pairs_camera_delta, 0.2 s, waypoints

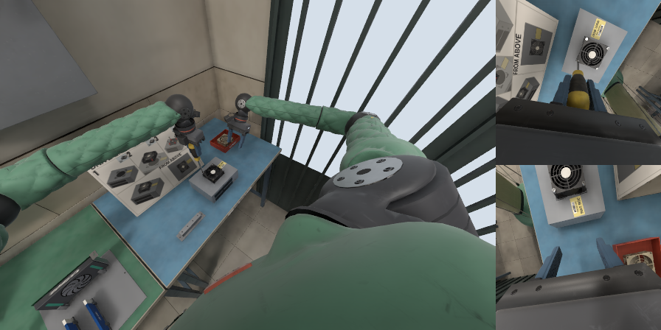R -70 -118 879, -26 84 48, -81 -46 36, 66. L -226 -58 712, 1 63 77, 88 36 -30, 29. Base. Head -38 50. Camera 768, 0 -64 -77

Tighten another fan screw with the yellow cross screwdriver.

R: position x=+0 y=+0 z=+0 | L: position x=+0 y=+2 z=+2 rotation rx=-0.3 ry=+12.3 rz=+14.8 grip=-29 | base forward=+0 left=+0 turn_left=+0.0
